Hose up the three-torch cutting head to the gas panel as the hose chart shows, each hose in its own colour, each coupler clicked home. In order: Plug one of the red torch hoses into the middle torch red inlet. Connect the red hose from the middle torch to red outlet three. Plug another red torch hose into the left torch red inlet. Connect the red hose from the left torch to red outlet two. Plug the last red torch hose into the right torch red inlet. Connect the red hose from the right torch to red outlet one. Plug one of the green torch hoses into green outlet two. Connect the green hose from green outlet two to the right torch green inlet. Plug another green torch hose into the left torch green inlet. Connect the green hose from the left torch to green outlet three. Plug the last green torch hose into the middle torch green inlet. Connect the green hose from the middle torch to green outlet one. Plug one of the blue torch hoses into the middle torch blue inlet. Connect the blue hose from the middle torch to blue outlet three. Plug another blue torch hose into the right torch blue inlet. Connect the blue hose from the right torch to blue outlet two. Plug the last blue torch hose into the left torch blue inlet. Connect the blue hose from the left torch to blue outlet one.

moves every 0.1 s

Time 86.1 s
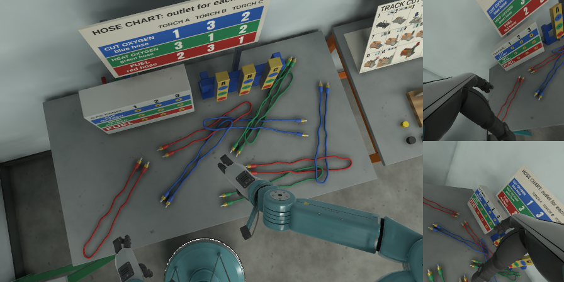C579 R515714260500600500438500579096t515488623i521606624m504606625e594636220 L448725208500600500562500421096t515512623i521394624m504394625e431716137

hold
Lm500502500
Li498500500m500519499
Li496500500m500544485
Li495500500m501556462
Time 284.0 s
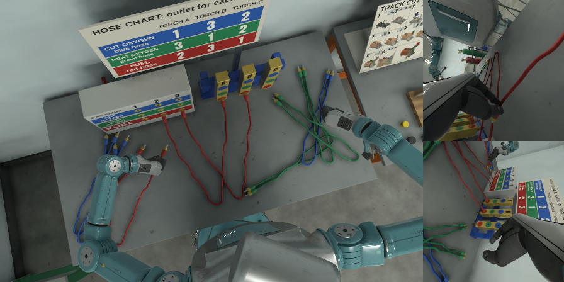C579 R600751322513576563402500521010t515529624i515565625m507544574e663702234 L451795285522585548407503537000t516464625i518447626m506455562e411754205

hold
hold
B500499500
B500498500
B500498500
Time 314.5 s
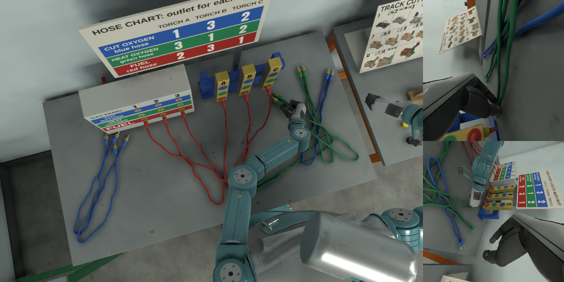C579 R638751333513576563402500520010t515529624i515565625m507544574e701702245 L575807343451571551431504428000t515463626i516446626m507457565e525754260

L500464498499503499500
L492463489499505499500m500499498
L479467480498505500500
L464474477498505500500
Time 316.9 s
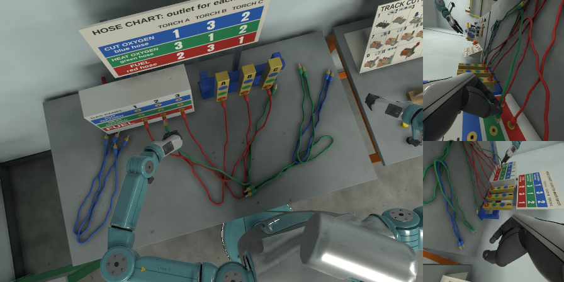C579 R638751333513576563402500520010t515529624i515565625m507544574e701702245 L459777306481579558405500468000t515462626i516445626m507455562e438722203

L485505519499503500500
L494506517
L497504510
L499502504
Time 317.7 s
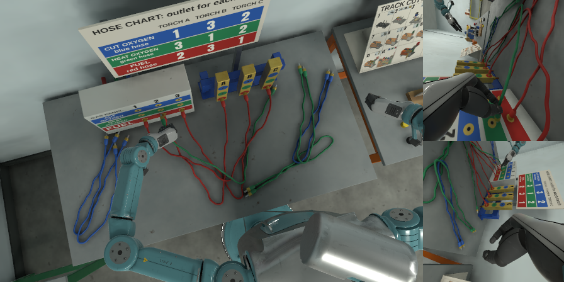C579 R638751333513576563402500520010t515529624i515565625m507544574e701702245 L457779312482580557405500470000t515462626i516445626m507455562e440725210

hold
L501499500
Lt504465483
hold
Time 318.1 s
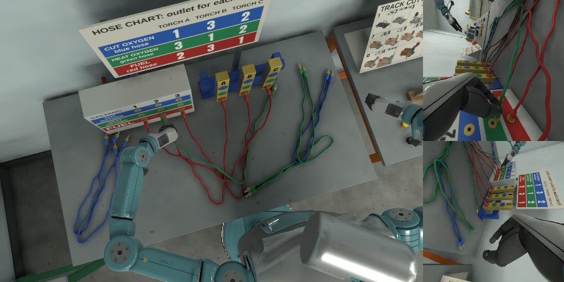C579 R638751333513576563402500520010t515529624i515565625m507544574e701702245 L457779312482580557405500470000t515462625i516445626m507455562e439725210

hold
hold
hold
hold
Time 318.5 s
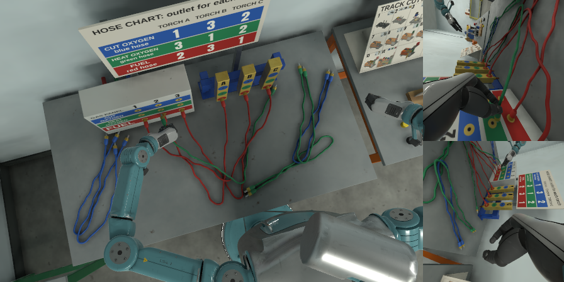C579 R638751333513576563402500520010t515529624i515565625m507544574e701702245 L457779312482580557405500470000t515462625i516445626m507455562e439725210

hold
hold
hold
hold
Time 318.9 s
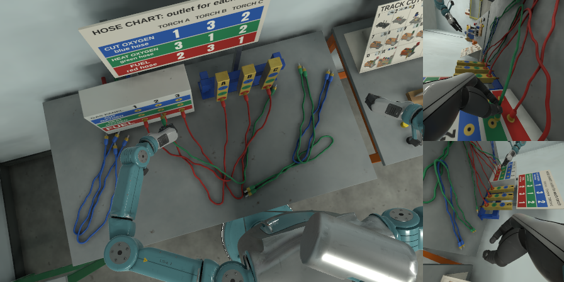C579 R638751333513576563402500520010t515529624i515565625m507544574e701702245 L457779312482580557405500470000t515462625i516445626m507455562e440725210

hold
L500499500
L501496501e500495502
L502494503
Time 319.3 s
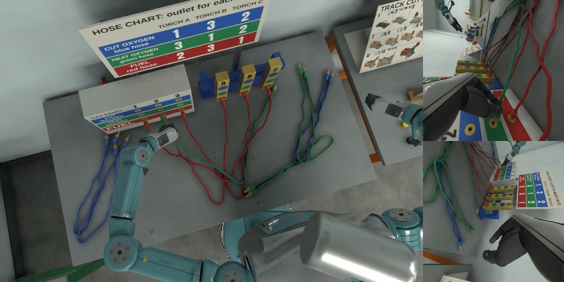C579 R638751333513576563402500520010t515529624i515565625m507544574e701702245 L457778312482580557405500470000t515462625i516445626m507455562e439724210

L502494504
L500497504
L499498505
L498499505
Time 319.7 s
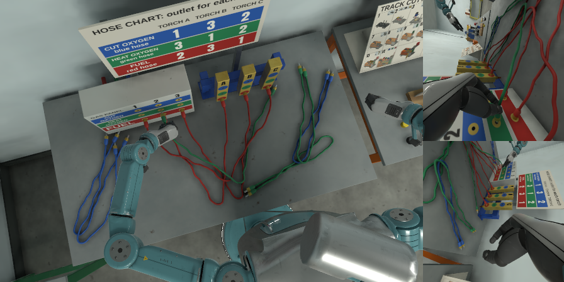C579 R638751333513576563402500520010t515529624i515565625m507544574e701701245 L457776314482580557405500470000t515462625i516445626m507455562e440723212

L498499505
L498499504
L499500503
hold
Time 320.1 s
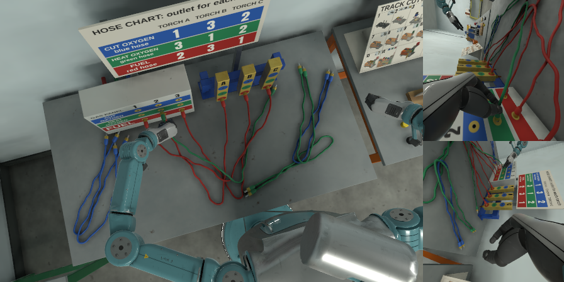C579 R638751333513576563402500520010t515529624i515565625m507544574e701701245 L457776316482580557405500470000t515462625i516445626m507455562e440723214

hold
hold
hold
L499503500505501501500
L498506500510503503500
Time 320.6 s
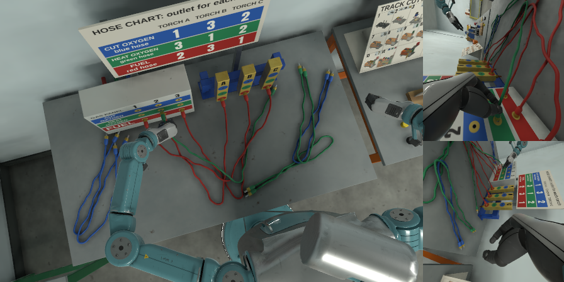C579 R638751333513576563402500520010t515529624i515565625m507544574e701701245 L457776316482578559405500470000t515462625i516445626m507455562e440724213

L498509500512503504500
L498508501511503503500
L497505505507502502500
L496502509
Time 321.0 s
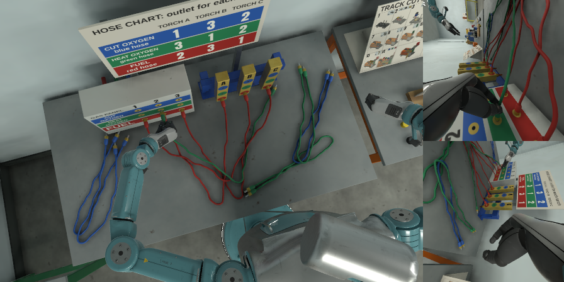C579 R638751332513576563402500520010t515529624i515565625m507544574e701702245 L456779316481568571403500474000t515462625i516445626m507455562e440728209

L496500512
L496499513
L496498513
L498499509
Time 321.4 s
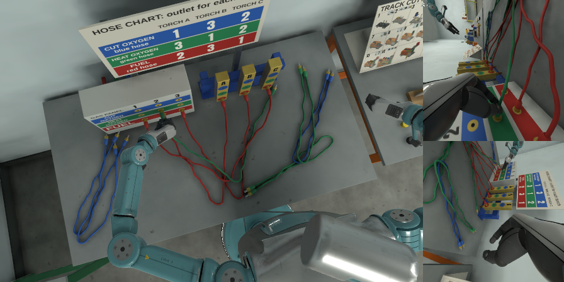C579 R638751332513576563402500520010t515529624i515565625m507544574e701701245 L455779319481568570403500475000t515462625i516445627m507455562e441729212

L500499500
L502500494
L503500495
hold
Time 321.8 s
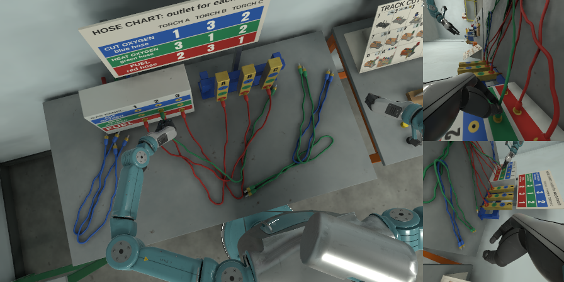C579 R638751333513576563402500520010t515529624i515565625m507544574e701702245 L455779317481568571403500474000t515462625i516445627m507455562e440728210

Lt504468485i507533484
Lt504465483i507535481
hold
Li507535482
Lt503473488i505527487m500501502
L501501499t501492496i501506497m500501506
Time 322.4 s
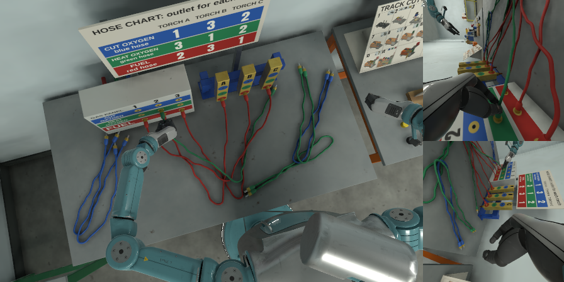C579 R638751333513576563402500520010t515529624i515565625m507544574e701701245 L455779317481568571403500474000t515462625i516445627m507455562e440728210

Lt500506499i499491500m500502509
L501500499t500510499i498488499m500500506
Lt501511499i499490498m500500503
Lt500507500i499495499m500500502
